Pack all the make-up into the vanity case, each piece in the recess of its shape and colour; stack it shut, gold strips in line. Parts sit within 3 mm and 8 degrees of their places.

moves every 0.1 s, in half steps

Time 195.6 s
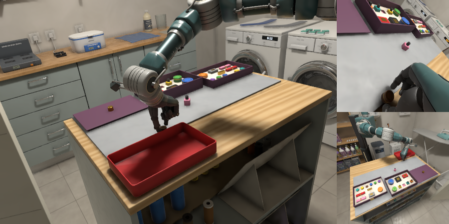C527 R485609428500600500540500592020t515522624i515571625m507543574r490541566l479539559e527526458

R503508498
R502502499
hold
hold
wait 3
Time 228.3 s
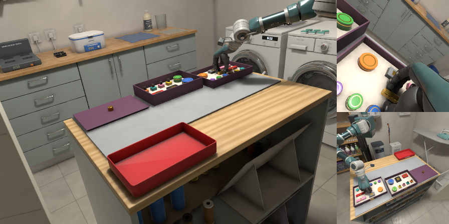C527 R550606546500600500440500580019t515529624i524564626m506564625r490540566l478539559e641534499

Rt500503500i500494499m500495500
Ri500494500m500495500
Rt500503501i500499500m500494500
R501498497t500503501i499500500m500499500
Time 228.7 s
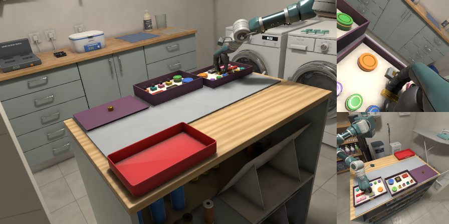C527 R550606546500600500440500580012t515532624i524560626m507560626r490540566l478539559e641534499

Rt500504500
Rt500506500m500501499
Rt500506500
Rt500501499i500498499m500497499
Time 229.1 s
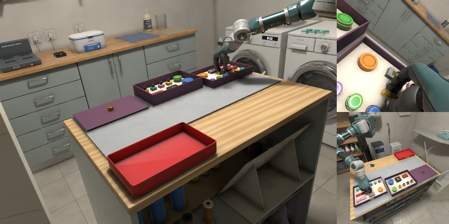C527 R550606546500600500440500580010t515536625i524561626m507561626r490540566l478539559e641534499

Rt500507497i499494498m499493498r500500499l501500499
Rt501513494i499491497m499490496r501500497l501500497
Rt502518493i498489496m499489495
R501492497i499491497r500500497
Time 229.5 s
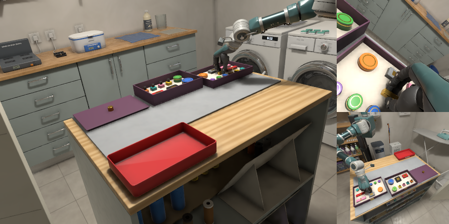C527 R550606546500600500440500580007t515537624i524559625m506559625r490540563l479539557e641534499

R501484497m500491496r500500497l501500498
R498466497l501501498e500500500
R497448495i498491497r500500497l500501498e506494498
R488424493m499491496r500500497l500500498e503488501
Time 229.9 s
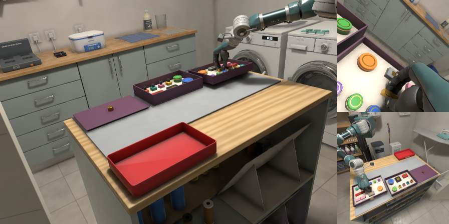C527 R550601546500600500440500580007t515537624i524559625m507559626r490540560l479540555e642534498

R476410489e490486507
R452410481r500501498l500501498e468488516
R430422473e447490525
R412440467e431486530
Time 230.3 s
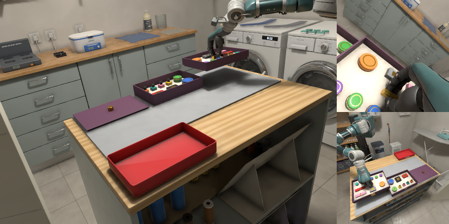C527 R541584543500600500440500580007t515537624i524559625m507559626r490541558l479541552e637531501

R402458463r499501499l500501499e420486530
R398476461e407484529
R396486457e404484524
R396496457r500501499l500500499e402484518
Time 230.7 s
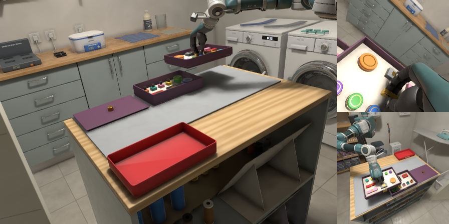C527 R521579535500600500440500580007t515537624i524559625m507559626r490541557l478542552e620528506

R396498457e399482513
R401504461
R410514463
R426522470
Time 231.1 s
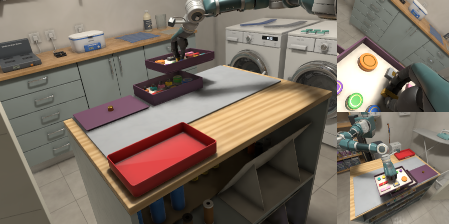C527 R500581527501600500440501580007t515537624i524559625m507559626r490542556l478542551e599524508

R450532478
R472532487
R491526494
R501514497
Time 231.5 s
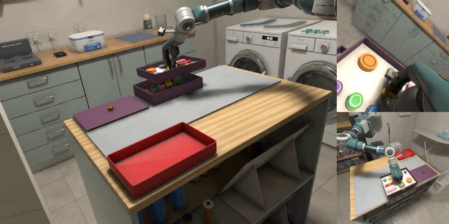C527 R492588524501600500440501580007t515537624i524559625m507559626r490542556l478542551e591524507

R503504498501498502500
R503496498
hold
hold
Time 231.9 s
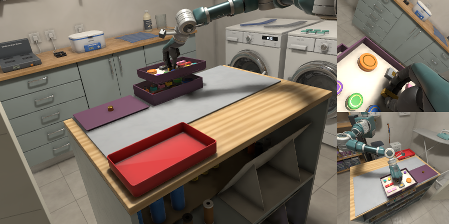C527 R493589524500600500440500580007t515537624i524559625m507559626r490542556l478542551e591524507

hold
hold
R503494498
hold
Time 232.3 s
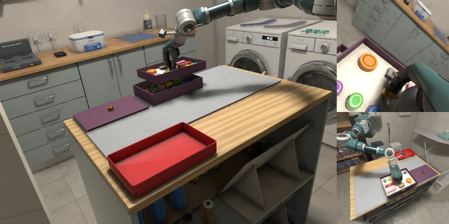C527 R493589524500600500440500580007t515537624i524559625m507559626r490542556l478542551e591524507

R503494498
hold
hold
R494500483506500501500
R484506468511500502500
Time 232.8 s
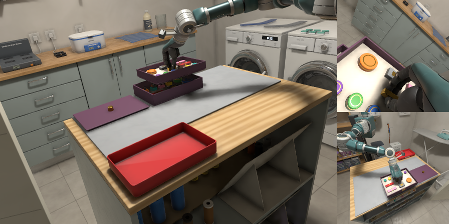C527 R492589522499600502440498580007t515537624i524559625m507559626r490542556l478542551e591524507

R477508458517500504500
R478508462517498504500
R487508473
R497508485
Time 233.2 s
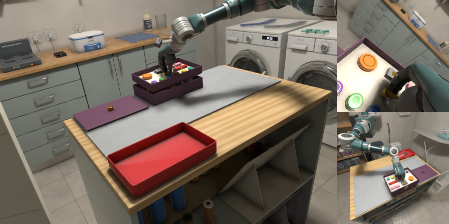C527 R488592516498599510439490579007t515537624i524559625m507559626r490542556l478542551e585524506

R503504486
R501500483
R498498482
R499500484497500499500
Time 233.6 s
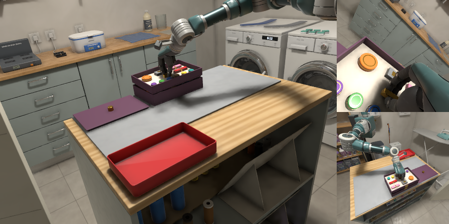C527 R487593513498599510439491579007t515537624i524559625m507559626r490542556l478542551e584524505

R502502492496500500500
R502502496494500502500
R502504499493500500500
R502502499
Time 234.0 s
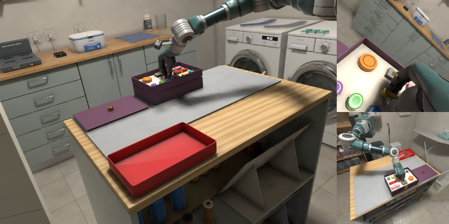C527 R487594513498600506439494579007t515537624i524559625m507559626r490542556l478542551e584524505

R503502501497500499500
R503502501
R503500501498500501500
hold
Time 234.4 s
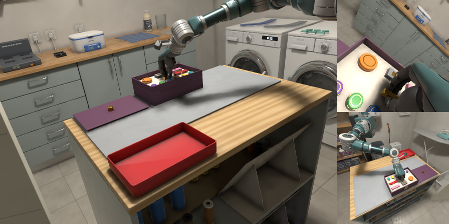C527 R487595514498600504439495579007t515537624i524559625m507559626r490542556l478542551e584524505

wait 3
R503498498t501509498i499495499m500495498
R503500498t499500500i500499500m500499500
Rt500499500i500501500m500501500
Rt500498500i500502500m500502500
Rt500498499i500502499m500502499
Rt500497500i500503500m500503500
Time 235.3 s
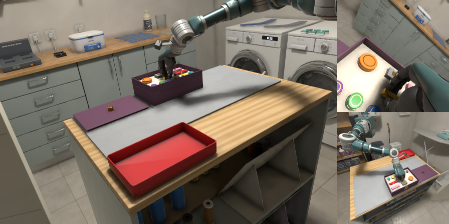C527 R487595514498600504439495579011t515535624i524562625m507562626r490542556l478542551e584524505

Rt500492500i500506500m500506500r500500503l500499503
Rt500490501i500504500m500505500r500499504
Rt500489501r500497505l501498506
Rt500491501r500499506l500499504
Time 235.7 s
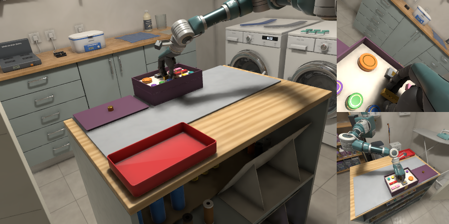C527 R487595514498600504439495579022t515529624i524566625m507567626r490541560l478540554e584524505

R502500496t500493501l500500503
Rr500501503l500500502
R504498495r500500502
hold
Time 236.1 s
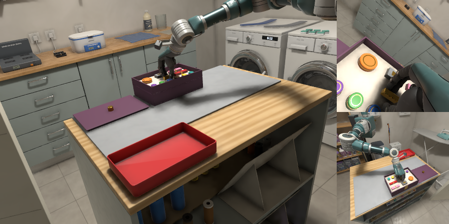C527 R488595513498600504439495579027t515524624i524566625m507567626r490540565l478540558e584524505

R503494498l501500501
R502486499t499499501r500500501
R497472495500500500500t500501500
R491458489500498500500t500504500l500499501
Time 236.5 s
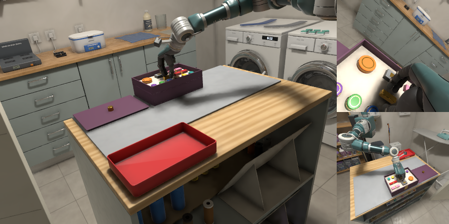C527 R487592513498600504439496579028t515523625i524566625m507567626r490540566l479540559e584524506

R472454475500496500500t500504499e478490495
R447464458497492499500
R424478445499490498500
R412488438499490498500
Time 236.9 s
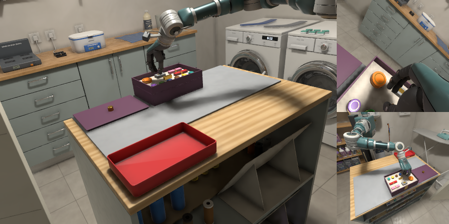C527 R478586506499600503436497576024t515527624i524566625m507567626r490540566l478539560e576522503

R411494436500490500500
R416500436498490501500
R416506436498488501500
R414510437498488501500
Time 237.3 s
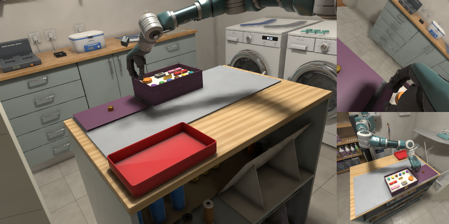C527 R457586491499600501429498571024t515527624i524566625m507567626r490540566l478539560e558523494

R414516437500490500500
R417522437500490500500
R422528441500490500500e422504424
R428534447500490500500e425508417
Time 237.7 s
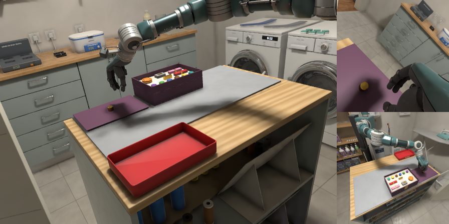C527 R440592479500600501424500565024t515527624i524566625m507567626r490540566l478539560e542525480

R441534457500492500500
R458540465498494501500
R475536480499496503500
R492528491
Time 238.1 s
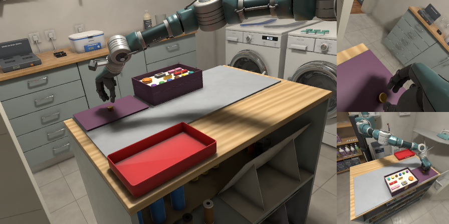C527 R431600473500600500422500562024t515527624i524566625m507567626r490540566l478539560e532529468

R501516497
R503506498500500500500
hold
hold
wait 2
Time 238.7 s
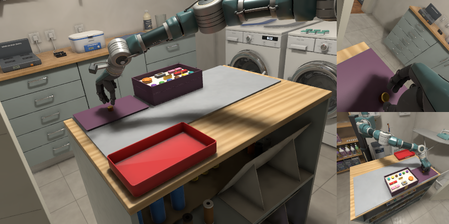C527 R431602473500600500422500562024t515527624i524566625m507567626r490540566l478539560e532531466

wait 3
R506500498t500495500i500506500m499505499
R506504498
R504506500m500504500
R503506498
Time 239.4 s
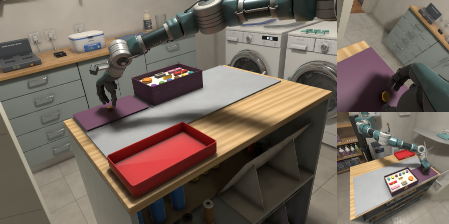C527 R431603473500600500422500562034t515522624i524572625m506572625r490540566l478539560e532531467

R503510498
R503516498
R503518498
R503516498
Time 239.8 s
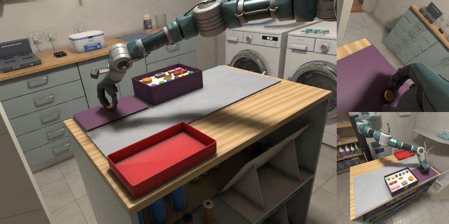C527 R431606473500600500422500562035t515522624i524572625m507572625r490540566l478539560e531533465

R503512498
R505508497
hold
hold
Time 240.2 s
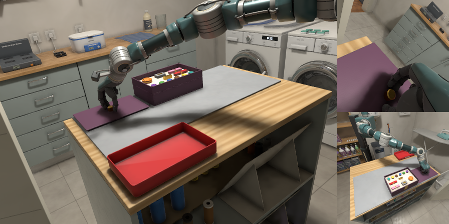C527 R431609473500600500422500562035t515522624i524572625m507572625r490540566l478539560e531534465

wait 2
Rt500504500i500495500m500495500
hold
Rt500504500i500495500m500495500
Rt500504500i500495500m500495500
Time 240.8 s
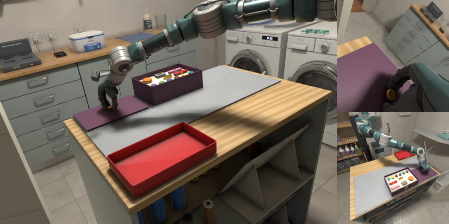C527 R431609473500600500422500562026t515526624i524567625m507567625r490540566l478539560e531534465

Ri500495500m500495500
R503498498t500503500i500495500m500495500
Rt500503500i500500499m500497500
Rt500504500i500501500m500501500
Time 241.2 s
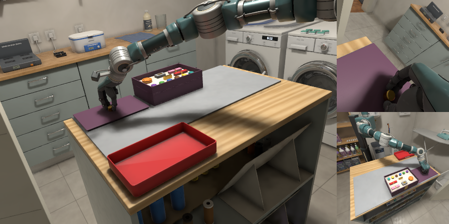C527 R431608473500600500422500562019t515529624i524563626m507562626r490540566l478539560e531534465

Rt500504500m500501500
Rt500499500m500498499
Rt501505498i499497499m500494498r500500499l500501499
Rt501511496i499494498m499492497r500500497l501500497
R503492498t500507498i499497499m499495498l501501497
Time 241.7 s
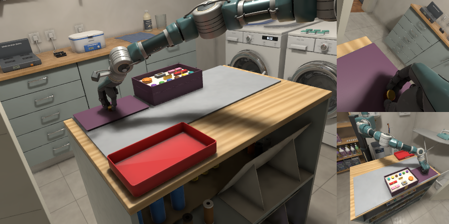C527 R431609473500600500422500562015t515532624i523563625m506561625r490540564l479539558e531534465

R503482498t500508498i500497499m499495498r500500497
R503464498t501510498i500496499m500494498r500500497l501501497
R505446497t501511497r500500497
R509426499i499495499m500494498r500500497
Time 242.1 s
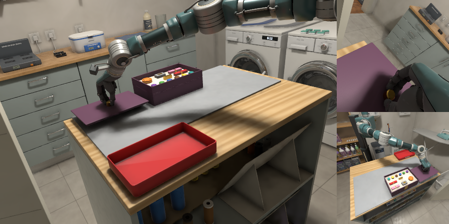C527 R431601473500600500422500562014t515532624i524563625m506561625r490540561l479540555e532531467

R512406504t501513496i499494498m500493497r500500497l500500498
R519396511t501514495i498493497m500492496l500500498
R529394519t501515495i498492497r500501497l500500498
R541400531t501516495m500491497l500501498
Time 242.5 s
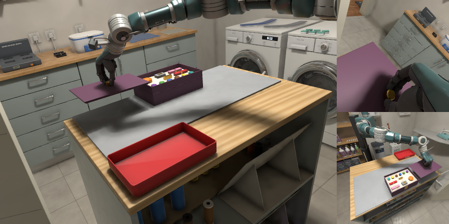C527 R435581476500600500421500562014t515533624i523563624m506561625r490541558l479540552e537521475

R552408540i499492498
R564426551
R574446559m499491496r499501499l500501499
R581468567
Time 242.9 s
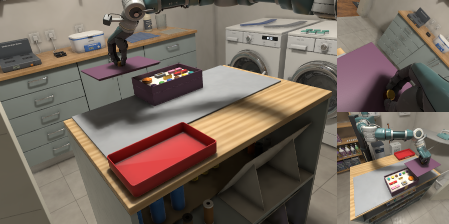C527 R448567488499600500421499562014t515533624i524563625m506560625r490541556l478542551e549515487

R585486569
R588500570r500502499
R585510569
R580522565
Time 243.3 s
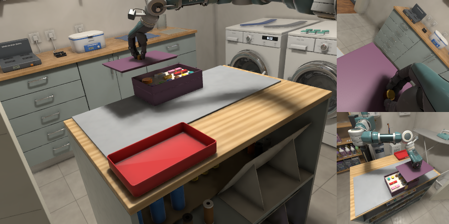C527 R465568503499600501421499562014t515533624i524563625m506560625r490543556l478542550e567517499

R570538557
R553548542499500498500
R532552524
R515546509
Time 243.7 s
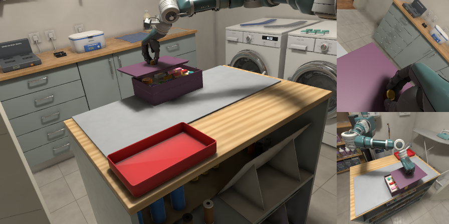C527 R474578511500600500421500562014t515533624i524563625m506560625r490543555l478542550e577521503

R507534500
R503518498
hold
hold
hold
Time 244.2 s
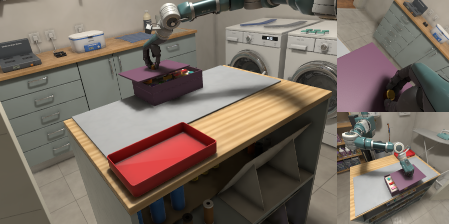C527 R474582511500600500421500562014t515533624i524563625m506560625r490543555l478542550e577522504

R522502505502502503500
R543506511504504507500t500516495
R557510518505504508500
R551508517505504508500
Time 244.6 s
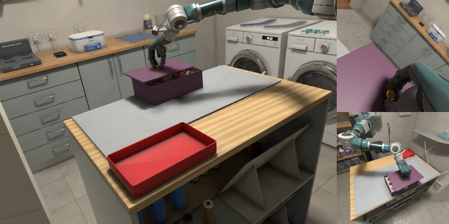C527 R481583514497600502423496563014t515533624i524563625m506560625r490543555l478542550e585523506

R534510509
R519510500
R514506496500500500500
R516502495
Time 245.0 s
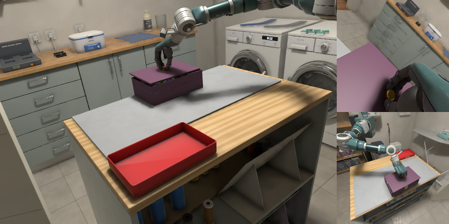C527 R485585515495600504424494564014t515533624i524562625m506560625r490543555l478542550e590524507

R518500495500500500500
R515502497499500498500
R509504496498500497500
R503506498498500494500
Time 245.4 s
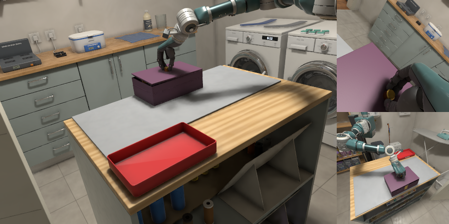C527 R488586515495600503424495564013t515533624i524563625m506560625r490543555l478542550e592524507

R502506499498500494500
R501504497498500494500
R499504498
R499502498501500497500
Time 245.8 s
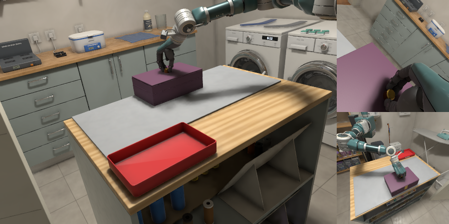C527 R488588515499600502424498565013t515533624i524563625m506561625r490543555l478542550e590524507

R501500497499500498500
hold
R502500499
hold
R502502499t500512496i499494498m500493497
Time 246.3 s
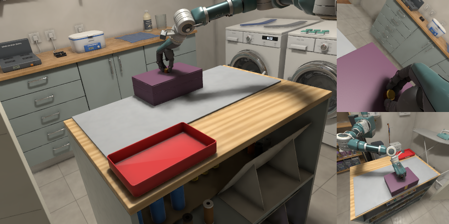C527 R487588515500600501424499565014t515533624i524563625m506560625r490543555l478542550e589524507

Rt500504499i500498499m500498499
Rt500499500i500501500m500501500
Rt500499500i500502500m500502500
Rt500499500i500502500m500502500
Rt500498500i500503500m500503500
Rt500494500i500506500m500508500r500499501l500499501
Rt500493500i500504500m500507500r500499502l501497503
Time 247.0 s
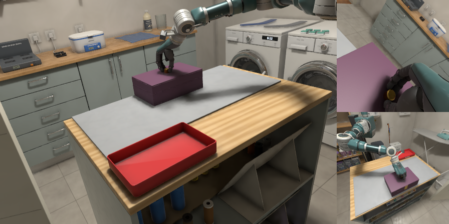C527 R487588515500600501424499565019t515530624i524566625m506564625r490543556l478542550e589524506

Rt500492500r500498506l500499504
Rt500493500r500499504l500499503
Rt500494501i500500501r500499506l500499506
Rr500499505
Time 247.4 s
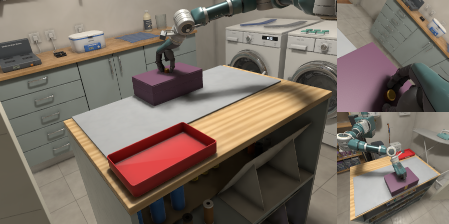C527 R487588515500600501424500565031t515523624i524569625m506570625r490541561l478540554e589524506

R505498497t500498501i500501500r500499505l501500504
Rt501507499i499498499m500496499r500500501l501501501
R503496498t501513498i499495499m500494499r500500497l501501498
R501490497t501513497m500494498r500500497
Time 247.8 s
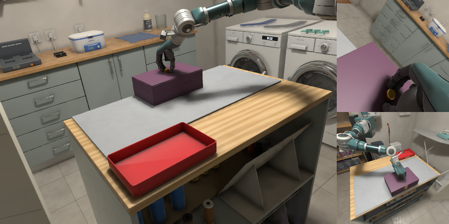C527 R488588515500600501424500565025t515527624i523567625m506567624r490541564l479540558e589524507

R501480497t500497501i500502501m500503501r500500502l500499501
R502462496t499492502r500500502l500500502
R505444497t499491502r500500502l500500502
R506424494t500497500r500500501l500500501
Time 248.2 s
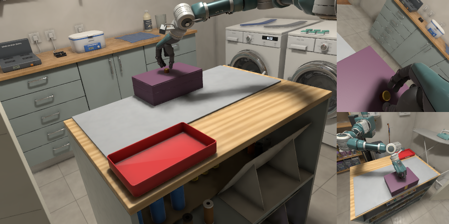C527 R488581515500600501424499565029t515525625i523569626m506569625r490540565l479539559e590523507

R508414490t500499500
R519414481
R532430472
R538464466
